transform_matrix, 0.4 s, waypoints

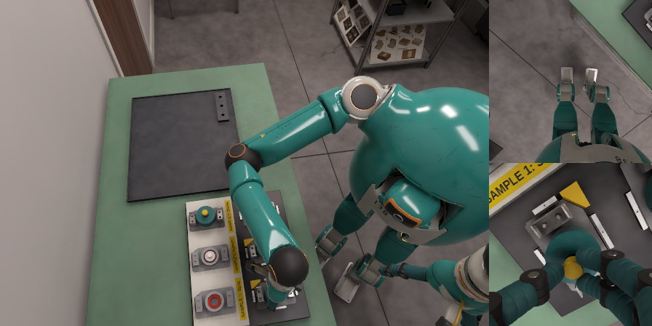R 477 -136 84, 0 -2 -100, -94 -34 1, 9, tips 0 -14 145, 12 12 146, -12 12 146. L 363 85 307, 0 0 -100, 0 -100 0, 126, tips 0 75 145, 12 -74 147, -12 -74 147. Base. Camera 646 -100 916, -41 -34 -85, -64 76 1
right matrix: 0.336 -0.942 0.000 0.477 -0.942 -0.336 -0.016 -0.136 0.015 0.006 -1.000 0.084; gripper: 0.009; thumb: 0.000 -0.014 0.145; index: 0.012 0.012 0.146; middle: -0.012 0.012 0.146
left matrix: 1.000 -0.001 0.001 0.363 -0.001 -1.000 0.001 0.085 0.001 -0.001 -1.000 0.307; gripper: 0.126; thumb: 0.000 0.075 0.145; index: 0.012 -0.074 0.147; middle: -0.012 -0.074 0.147
base: 0.000 0.000 0.000

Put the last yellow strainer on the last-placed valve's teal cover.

right matrix: 0.337 -0.942 0.000 0.477 -0.942 -0.336 -0.015 -0.136 0.014 0.005 -1.000 0.079; gripper: 0.005; thumb: 0.000 -0.012 0.144; index: 0.012 0.011 0.146; middle: -0.012 0.011 0.146
left matrix: 1.000 -0.001 0.001 0.363 -0.001 -1.000 0.002 0.085 0.001 -0.002 -1.000 0.307
